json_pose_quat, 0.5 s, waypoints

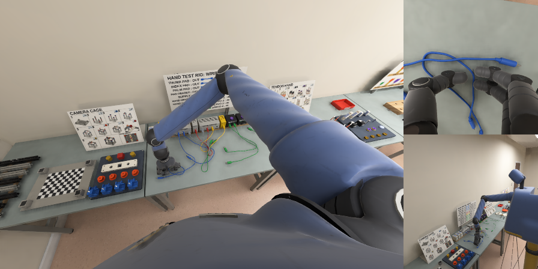R 534 119 2, 0 0 -100, -5 100 0, 11, tips 0 -18 158, 15 16 160, -15 16 160. Base. Head -12 52. Camera 131 -18 880, 60 -13 -79, -21 -98 0
{"arm": {"position": [0.534, 0.119, 0.002], "rotation": [0.001, -0.026, 1.000, 0.002], "gripper": 0.011, "thumb": [0.000, -0.018, 0.158], "index": [0.015, 0.016, 0.160], "middle": [-0.015, 0.016, 0.160]}, "base": [0.000, 0.000, 0.000], "head": [-0.208, 0.907]}

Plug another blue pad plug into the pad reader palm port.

{"arm": {"position": [0.535, 0.119, 0.012], "gripper": 0.020, "thumb": [0.000, -0.022, 0.159], "index": [0.015, 0.020, 0.160], "middle": [-0.015, 0.020, 0.160]}}
